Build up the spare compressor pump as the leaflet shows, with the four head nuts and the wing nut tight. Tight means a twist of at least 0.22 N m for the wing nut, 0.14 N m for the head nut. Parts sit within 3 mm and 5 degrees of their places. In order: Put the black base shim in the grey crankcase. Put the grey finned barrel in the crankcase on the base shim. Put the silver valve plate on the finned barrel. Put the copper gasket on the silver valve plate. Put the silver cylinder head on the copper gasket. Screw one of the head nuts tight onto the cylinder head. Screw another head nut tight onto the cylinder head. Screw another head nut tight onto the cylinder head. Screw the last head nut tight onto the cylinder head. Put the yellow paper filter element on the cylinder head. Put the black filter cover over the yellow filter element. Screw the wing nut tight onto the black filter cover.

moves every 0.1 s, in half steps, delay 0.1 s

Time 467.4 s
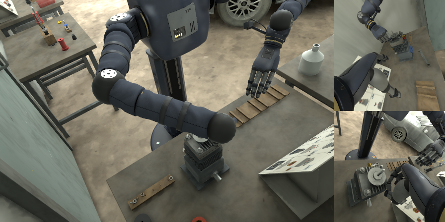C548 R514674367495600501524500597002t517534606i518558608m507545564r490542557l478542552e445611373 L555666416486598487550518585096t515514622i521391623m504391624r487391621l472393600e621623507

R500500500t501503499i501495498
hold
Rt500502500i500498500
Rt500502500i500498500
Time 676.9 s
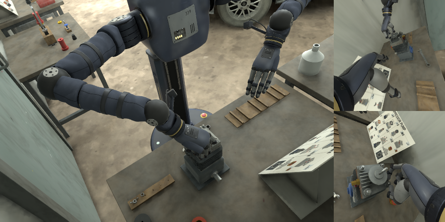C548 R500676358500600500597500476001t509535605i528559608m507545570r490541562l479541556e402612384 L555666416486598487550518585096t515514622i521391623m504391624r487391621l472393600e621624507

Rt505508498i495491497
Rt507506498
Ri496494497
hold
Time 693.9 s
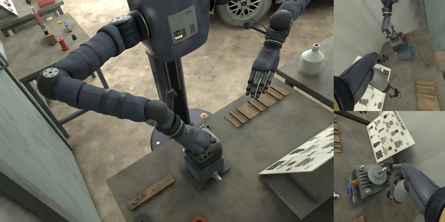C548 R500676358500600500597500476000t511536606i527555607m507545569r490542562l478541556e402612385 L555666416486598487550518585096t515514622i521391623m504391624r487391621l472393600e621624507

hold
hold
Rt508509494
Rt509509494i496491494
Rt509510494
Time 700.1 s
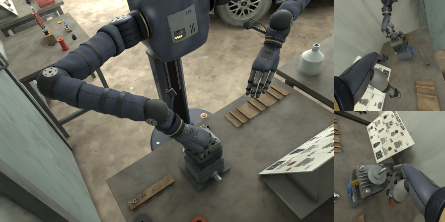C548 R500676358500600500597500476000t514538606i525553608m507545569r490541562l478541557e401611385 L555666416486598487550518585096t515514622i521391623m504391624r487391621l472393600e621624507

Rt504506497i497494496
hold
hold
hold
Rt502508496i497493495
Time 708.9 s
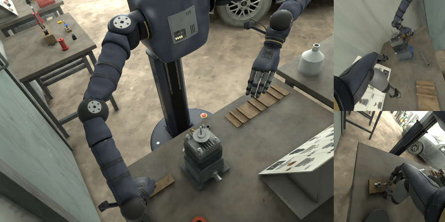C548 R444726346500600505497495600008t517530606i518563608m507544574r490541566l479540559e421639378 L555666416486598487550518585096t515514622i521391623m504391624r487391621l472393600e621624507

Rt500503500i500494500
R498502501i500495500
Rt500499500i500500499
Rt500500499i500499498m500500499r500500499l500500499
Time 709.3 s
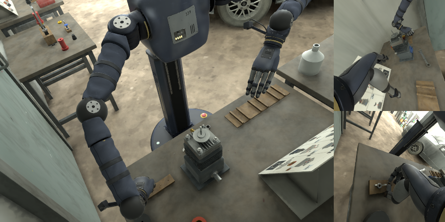C548 R443726346500600505497495600003t517532606i518557608m507544574r490541566l479540559e421638378 L555666416486598487550518585096t515514622i521391623m504391624r487391621l472393600e621624507

Rt501502499i501498498m500500497r500500497l500500497
Ri501496499
Rm500500497r500500497l500500498
R500502500m500500497r500500497l500500498
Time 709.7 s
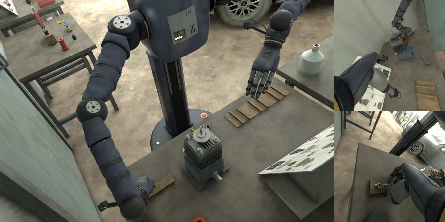C548 R443726346500600505497495600002t518533606i519557608m507544571r490540563l479540557e421639378 L555666416486598487550518585096t515514622i521391623m504391624r487391621l472393600e621624507

Rt500502499m500500497l500500498
Rm500500497r500501497l500501498
hold
Rm500500497l500501498
hold
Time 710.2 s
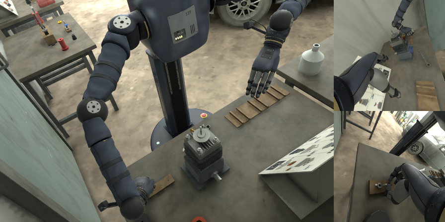C548 R443726346500600505497495600002t518534606i519558608m507544567r490541559l478541554e421639378 L555666416486598487550518585096t515514622i521391623m504391624r487391621l472393600e621624507

hold
R500498500
R500494500
R500490500
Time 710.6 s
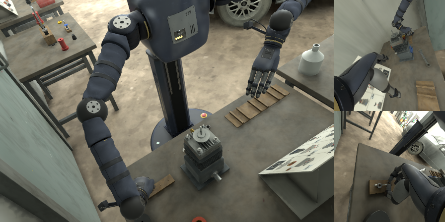C548 R443726346500600505497495600002t518534606i519558608m507544565r490541559l478541553e421639378 L555666416486598487550518585096t515514622i521391623m504391624r487391621l472393600e621624507

R498484501
R499480503
R499478503
R498476501
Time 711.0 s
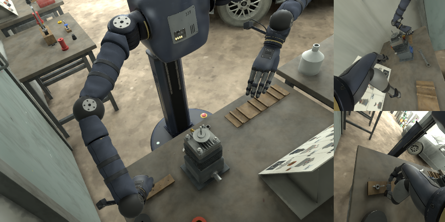C548 R443722347500600505497495600002t518534606i519558608m507544565r490541559l478541553e419637378 L555666416486598487550518585096t515514622i521391623m504391624r487391621l472393600e621624507

R497474499
R501476502500498500500
R505476504500496500500
R510468510500492500500
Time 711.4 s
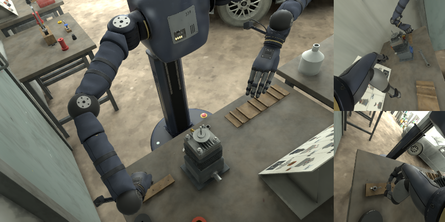C548 R443717347500600505496495600002t518534606i519558608m507544565r490541559l478541553e416634379 L555666416486598487550518585096t515514622i521391623m504391624r487391621l472393600e621624507

R511456516500490500500
R515444521500488500500e479464505
R517434525500486500500
R515430526500486500500
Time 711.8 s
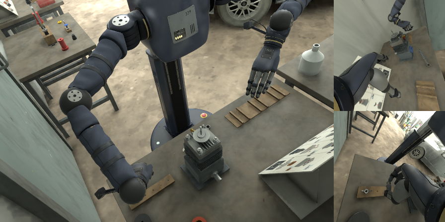C548 R446706351499600505488495599002t518534606i519558608m507544565r490541559l478541553e412628380 L555666416486598487550518585096t515514622i521391623m504391624r487391621l472393600e621624507

R514432524503486501500
R514430524503484501500
R514430524500484500500
R519438528500484500500e492472503 Le501500502
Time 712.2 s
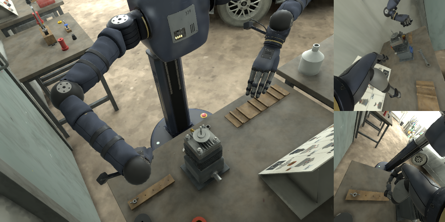C548 R449691356499600505477495597002t518534606i519558608m507544565r490541559l478541553e407622381 L555666416486598487550518585096t515514622i521391623m504391624r487391621l472393600e621623507

R527450535503480501500
R537458540503476501500
R547464543500474500500
R551466542500472500500
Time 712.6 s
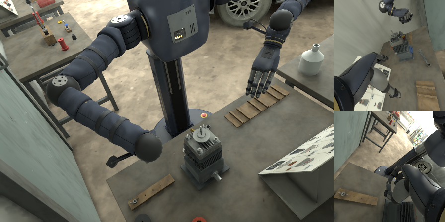C548 R456680364498600505461495592002t518534606i519558608m507544565r490541559l478541553e407617381 L555666416486598487550518585096t515514622i521391623m504391624r487391621l472393600e621623507

R550468543500472500500
R548466542502470499500e535474488
R548466542503470501500e545458488
R550466541501472502500e551448489
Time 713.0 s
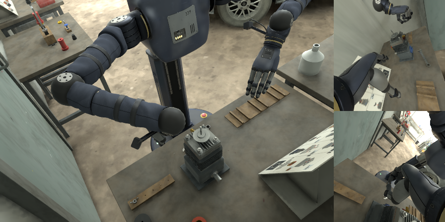C548 R467673373497600504442495581002t518534606i519558608m507544565r490541559l478541553e413613379 L555666416486598487550518585096t515514622i521391623m504391624r487391621l472393600e621624507

R552468540500472500500e554456490
R557476536502472499500
R559488532502472499500e566482490
R561494528500470500500e574470495
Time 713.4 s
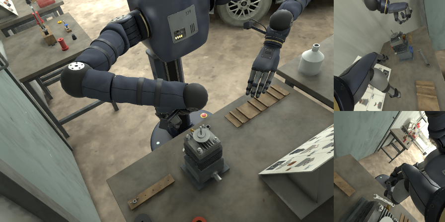C548 R479667381496600504426494567002t518534606i519558608m507544565r490541559l478541553e425605376 L555666416486598487550518585096t515514622i521391623m504391624r487391621l472393600e621623507

R561496526500470500500e578470500
R563498524500470500500
R562500520500470500500
R558504503501472497500
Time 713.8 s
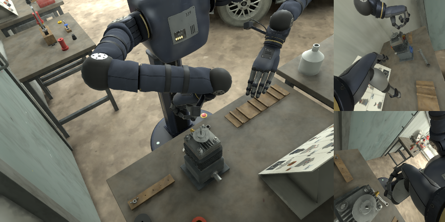C548 R492666387495600502412494548002t518534606i519557608m507544565r490541559l478541553e442600376 L555666416486598487550518585096t515514622i521391623m504391624r487391621l472393600e621624507

R551510486501478497500e558502503
R543514478500484500500
R534518479500488500500
R520522484
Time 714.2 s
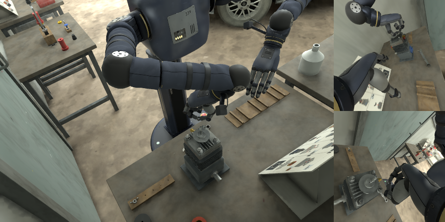C548 R503669384495600502406494534002t518534606i519557608m507544565r490541559l478541553e455601376 L555666416486598487550518585096t515514622i521391623m504391624r487391621l472393600e621624507

R509518489499498498500
R501512494
hold
R500500500
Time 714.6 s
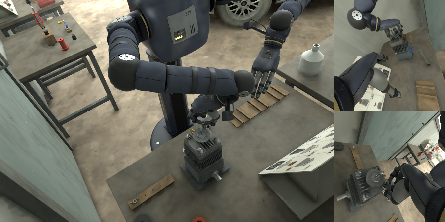C548 R505672382495600502405495532002t518534606i519557608m507544565r490541559l478541553e458603376 L555666416486598487550518585096t515514622i521391623m504391624r487391621l472393600e621624507

hold
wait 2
Rt499501499i500495497r499501499
R500502500497500499500
R501504502494500499500
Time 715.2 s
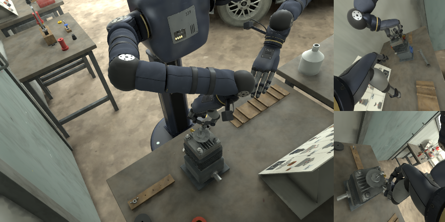C548 R505672382496600502405495532002t518534606i518557608m507544565r490542558l478541552e458603376 L555666416486598487550518585096t515514622i521391623m504391624r487391621l472393600e621624507

R501506504493498497500
R499504503493498497500
R500502500
R500502500
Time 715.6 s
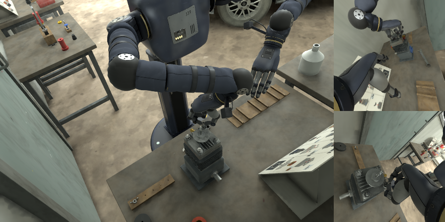C548 R505673382497600497405498531002t518534606i518557608m507544565r490542558l478541552e458603376 L555666416486598487550518585096t515514622i521391623m504391624r487391621l472393600e621624507

R500504500
R500504500
hold
R500502500
